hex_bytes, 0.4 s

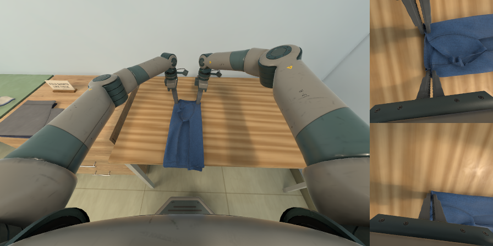R 87 557 617, -11 99 -9, -5 -10 -99, 7. L -57 558 625, 11 99 -8, -5 -8 -100, 7. Base. Head 0 52. Camera 574, 0 79 62, 100 0 0

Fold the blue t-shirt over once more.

8018428038037F5800F16809843807800800800F1F800800800800800
